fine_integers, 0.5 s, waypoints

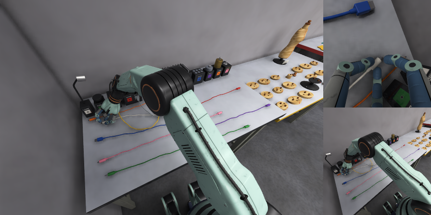R 554 326 20, -3 57 -82, 84 46 29, 19, tips 0 -14 147, 20 11 147, -13 8 147. Base. Camera 53 181 593, 62 -24 -75, -37 -93 0
55392,32561,2032,-12996,-24031,-7301,1878,0,-1429,14693,2006,1150,14666,-1256,773,14729,0,0,0

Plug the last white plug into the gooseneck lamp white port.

55391,32562,2030,-12995,-24031,-7301,229,0,-1071,14485,2017,1146,14662,-916,346,14404,-1,-1,-1
